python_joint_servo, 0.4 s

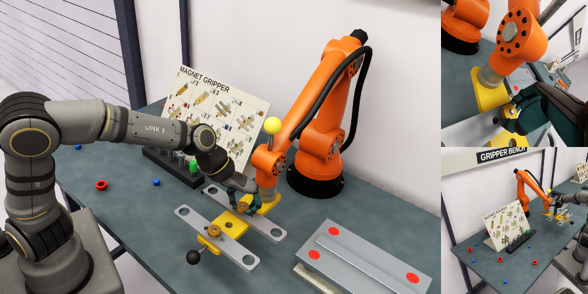R joints -114 -8 -121 114 -46 39 66, 481 -123 166, 0 1 -100, 71 -70 -1, 21, tips 12 22 104, 18 56 105, 3 54 104. Torso joints 554. Base. Camera 123 -597 782, 42 68 -60, 86 -52 1
arm.servo_j([-1.986, -0.140, -2.110, 1.994, -0.796, 0.675, 1.153])
arm.gripper.move(0.021)
arm.move_thumb(0.012, 0.022, 0.104)
arm.move_index(0.018, 0.056, 0.105)
arm.move_middle(0.003, 0.054, 0.104)
torso.move(0.554)
base.move(0.000, 0.000, 0.000)

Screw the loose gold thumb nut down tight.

arm.servo_j([-2.265, -0.340, -2.200, 1.814, -1.013, 1.165, 1.759])
arm.gripper.move(0.006)
arm.move_thumb(0.015, 0.039, 0.099)
arm.move_index(0.017, 0.044, 0.102)
arm.move_middle(0.004, 0.050, 0.103)
